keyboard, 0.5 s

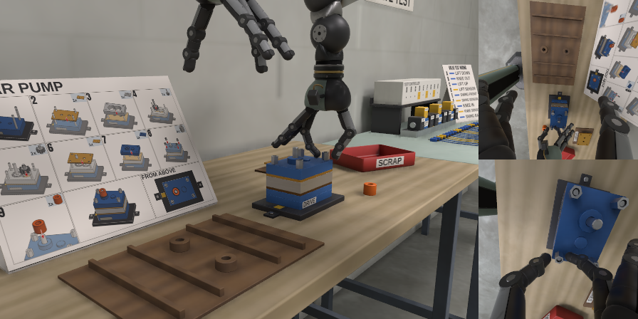R 180 174 881, 0 100 0, -90 0 43, 22, tips 0 -21 145, 23 103 129, 0 19 146, -23 101 131. L -25 -6 665, 0 100 0, -75 0 66, 126, tips 0 76 145, 23 -103 129, 0 -74 147, -23 -103 129. Base. Camera 287, 0 21 98, 100 1 0

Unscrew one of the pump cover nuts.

R> f1 e4 x16 thumb 0 8 0 index 0 4 -3 middle 0 -9 -3
